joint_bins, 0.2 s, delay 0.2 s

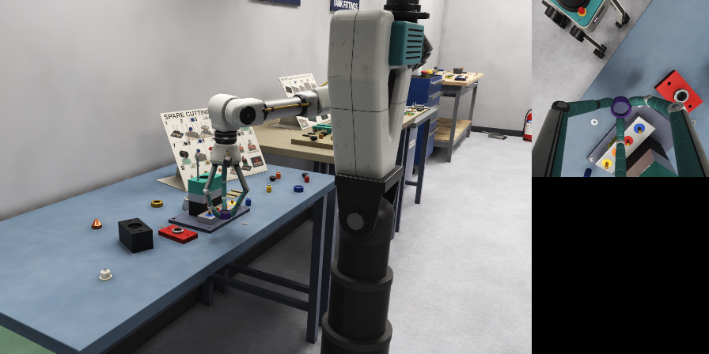R joints 54 53 -77 122 63 -88 59, 465 -203 66, 1 0 -100, 99 14 1, 30, tips 0 -20 199, 19 11 199, -19 11 199. Torso joints 424. Base. Camera -237 823 548, 47 -84 -29, -87 -49 3

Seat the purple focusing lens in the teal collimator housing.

141 131 136 126 146 118 95 23 128 128 128 128 128 128 128 128 128 128 128 128 128
